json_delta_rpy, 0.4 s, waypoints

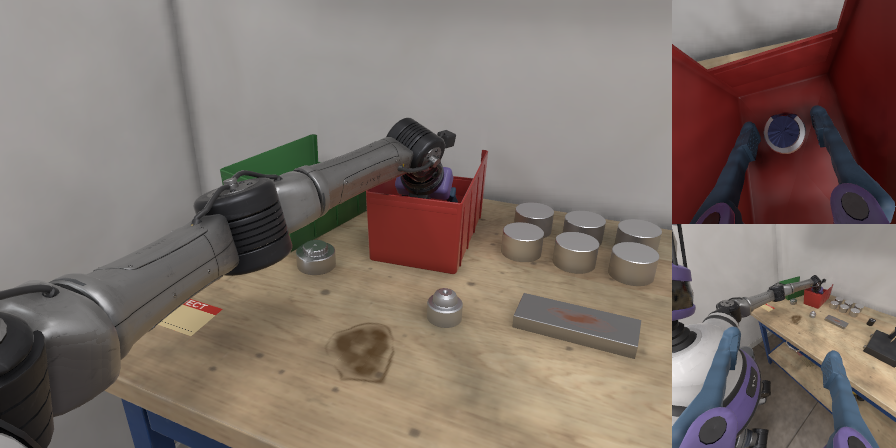R 307 -121 422, 1 93 -36, 96 -11 -26, 100. L 629 768 31, 40 49 -78, 78 -63 0, 65. Camera 214 -93 492, 23 86 -46, 96 -28 -4

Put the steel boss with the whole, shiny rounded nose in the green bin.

{"right": {"position": {"x": -0.1, "y": 0.1, "z": 0.1}}, "left": {"position": {"x": -18.7, "y": -11.7, "z": 123.6}, "rotation": {"roll": 1.2, "pitch": -1.3, "yaw": 0.4}}}
